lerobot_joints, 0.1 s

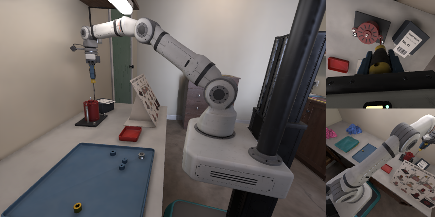R joints 14 52 44 0 84 -46, 750 -175 1044, 0 0 -100, 53 -85 0, 33. Torso joints 484. Base. Camera 156 613 1164, 19 -93 -31, -97 -22 6
{"j1.pos": 14.3, "j2.pos": 52.2, "j3.pos": 44.1, "j4.pos": 0.3, "j5.pos": 83.5, "j6.pos": -46.0, "grip.pos": 30, "t1.pos": 484.3, "forward.pos": 0.0, "left.pos": 0.0, "turn_left.pos": 0.0}

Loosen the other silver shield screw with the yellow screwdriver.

{"j1.pos": 14.5, "j2.pos": 52.8, "j3.pos": 43.7, "j4.pos": 0.8, "j5.pos": 83.6, "j6.pos": -60.8, "grip.pos": 22, "t1.pos": 483.9, "forward.pos": 0.0, "left.pos": 0.0, "turn_left.pos": 0.0}
